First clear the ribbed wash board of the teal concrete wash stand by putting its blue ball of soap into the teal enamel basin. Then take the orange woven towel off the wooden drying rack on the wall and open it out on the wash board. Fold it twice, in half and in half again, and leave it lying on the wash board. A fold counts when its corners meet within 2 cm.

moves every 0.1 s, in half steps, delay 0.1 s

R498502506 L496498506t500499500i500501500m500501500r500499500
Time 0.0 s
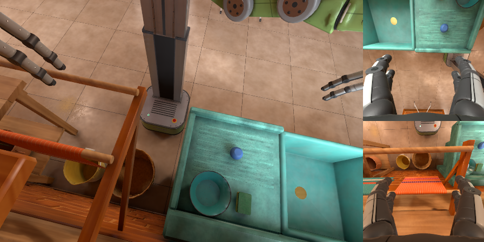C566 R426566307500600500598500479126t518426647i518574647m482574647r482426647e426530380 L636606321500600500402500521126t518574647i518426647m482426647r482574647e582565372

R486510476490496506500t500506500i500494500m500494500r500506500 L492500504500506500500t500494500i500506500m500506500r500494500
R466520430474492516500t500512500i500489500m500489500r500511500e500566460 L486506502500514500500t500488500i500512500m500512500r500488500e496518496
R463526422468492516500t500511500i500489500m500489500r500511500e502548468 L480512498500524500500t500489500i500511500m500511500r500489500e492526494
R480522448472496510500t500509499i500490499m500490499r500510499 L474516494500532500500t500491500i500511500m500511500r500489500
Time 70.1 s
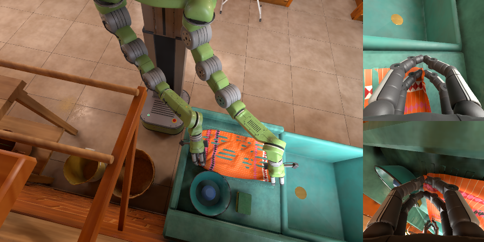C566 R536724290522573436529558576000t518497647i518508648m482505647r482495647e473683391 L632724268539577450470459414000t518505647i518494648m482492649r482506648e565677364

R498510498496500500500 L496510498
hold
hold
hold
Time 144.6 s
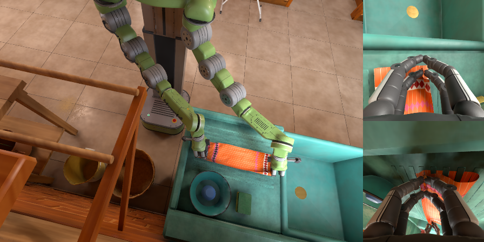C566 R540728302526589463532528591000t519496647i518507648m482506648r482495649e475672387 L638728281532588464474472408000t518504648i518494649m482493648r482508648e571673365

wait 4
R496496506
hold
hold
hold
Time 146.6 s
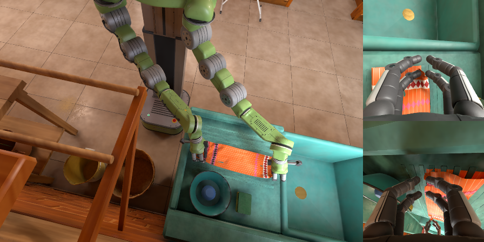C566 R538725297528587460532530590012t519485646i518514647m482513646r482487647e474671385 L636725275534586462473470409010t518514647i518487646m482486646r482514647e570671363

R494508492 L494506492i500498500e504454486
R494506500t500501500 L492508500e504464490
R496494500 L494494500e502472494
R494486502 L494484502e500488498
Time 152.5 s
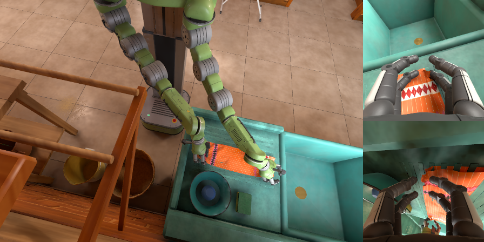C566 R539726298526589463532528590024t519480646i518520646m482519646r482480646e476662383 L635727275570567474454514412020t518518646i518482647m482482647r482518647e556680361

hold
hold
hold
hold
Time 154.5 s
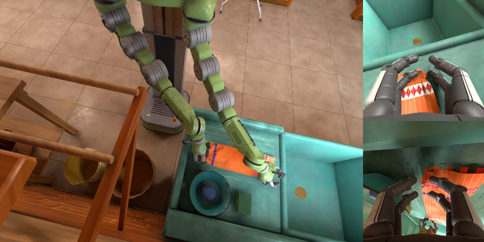C566 R540727298527589463532528590024t519480646i518520646m482519646r482480646e477660383 L634728272570566474454514412020t518518646i518482647m482482647r482517646e556676358

L498500504502500500500i500501500m500501500
Rt500505500i500495500m500495500r500505500 L498500504508500496500t500495500i500505500m500505500r500496500
L498500506512500494500
Rt500505500i500495500m500495500 L498500508510500496500t500495500i500506500m500505500r500496500
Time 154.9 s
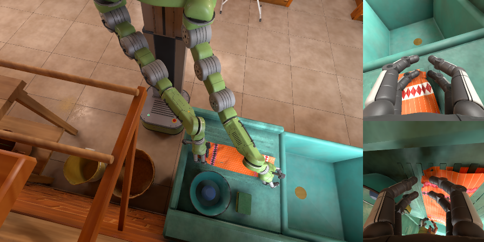C566 R540727298527589463532528590020t519482646i518518647m482517647r482482647e477660383 L634728272571566476455517413015t518515646i518484647m482485647r482516646e557674357

Rt500505500i500495500m500495500r500505500 Lt500495500i500506500m500505500r500496500
Rt500504500i500495500m500495500r500505500 L498500510t500496500i500506500m500505500r500496501
Rt500505500i500495500m500495500r500505500 L498498512t500495500i500506500m500505500r500496501
Rt500505500i500495500m500495500r500505500 Lt500495501i500506500m500506500r500496501
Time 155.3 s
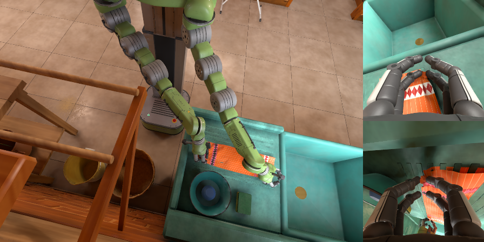C566 R540727298527589463532528590008t519488646i518512647m482511647r482488647e477660383 L634728272572566478455521413002t518509646i518491647m482491647r482511646e557670355

Rt500505500i500495500m500495500r500505500 Lt500496500i500506500m500506500r500495500
Rt500505500i500495500m500495500r500505500 L498496506t500494500i500507500m500506500r500494500
Rt500505500i500495500m500495500r500505500 Lt500493499m500507499r500494499
Rt500505500i500494500m500494500r500505500 L500496506t500497499i500506498m500505498r500496499
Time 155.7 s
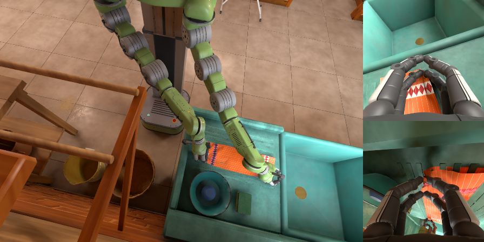C566 R540727298527589463532528590000t519493647i518508647m482507647r482492647e477660383 L634728273572566478455521413000t518506648i518494649m482493648r482509648e557671356

Rt500507499i500492499m500494499r500506499 Lt500492496i500513494m500512495r500489496
Rt500505498i500493497m500495498r500505498 Lt500488494i500519491m500518492r500483493
Rt500511495i500486493m500487494r500513494 Lt500484492i500523487m500523488r500478489
Rt500515492i500479489m500481490r500519490 L496496508500500498500i500523488
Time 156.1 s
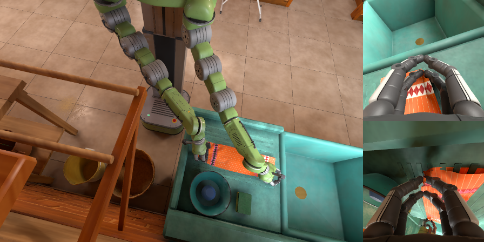C566 R540727298526589463532528590000t519493649i518508649m482505648r482493648e477660383 L634728273572566478455521413000t518505648i518495649m482493649r482509648e557671356

Rt500517492i500477489m500479489r500521490
Rt500516492
Rr500520490
L498496504
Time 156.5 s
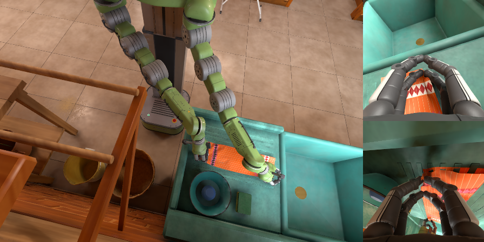C566 R540727298526589463532528590000t518493648i518507648m482505648r482494648e477660383 L634728273572566478455521413000t518505648i518495649m482494649r482508648e556672356

hold
hold
hold
hold
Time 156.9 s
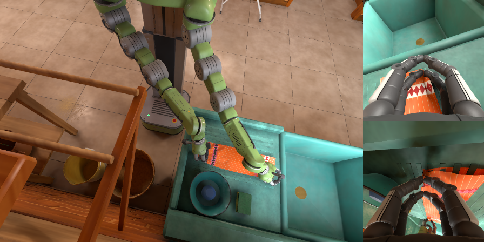C566 R540727298526589463532528590000t519495648i518506648m482505648r482494648e477660383 L634728273572565478455521413000t518505648i518495649m482494649r482508648e557671356

hold
hold
hold
hold
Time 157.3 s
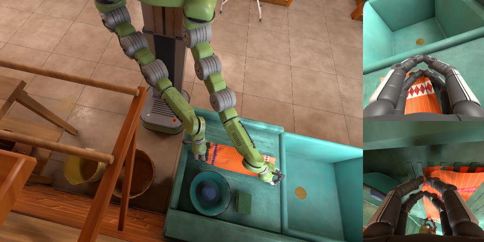C566 R540727298527589463532528590000t519497647i518507649m482505648r482494648e477660383 L634727273572565478455521413000t518505648i518495649m482494649r482508648e557671356

hold
L496496506
hold
hold
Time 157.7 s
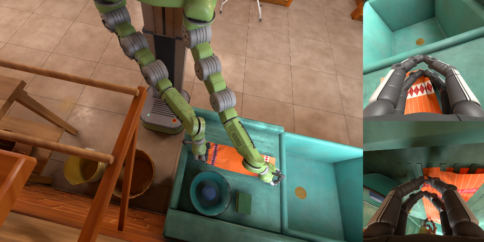C566 R540727298526589463532528590000t519497647i518507649m482505648r482494648e477660383 L634728273572565478455521413000t518505648i518495649m482494649r482508648e557672356

hold
hold
hold
hold
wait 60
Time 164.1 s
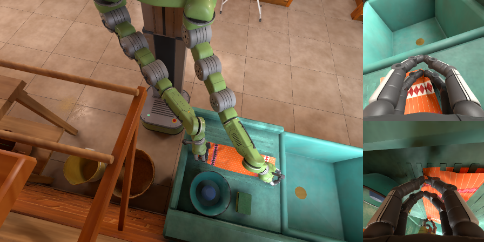C566 R540727298526589463532528590000t519497647i518507649m482505648r482494648e477660383 L634728273572565478455521413000t518505648i518495649m482494649r482509648e557672356

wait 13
R496488508502500500500e500500502 L498486510498498502500
R496478512502498498500 L500474512498496506500
R496466516504496498500 L504462518496494510500
R494462520506496498500 L504452520496492510500
R496460516504498496500 L502458520496492510500
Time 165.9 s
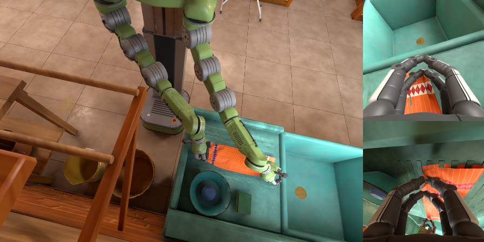C566 R540724299528589465531526591000t519497647i518507649m482505648r482494648e476664384 L635723274570568479456518412000t518505648i518495649m482494649r482509648e557673357

R494474514504498498500i500478488 L502468512498494508500
R496486508 L500482508
Le504500500
R498498506
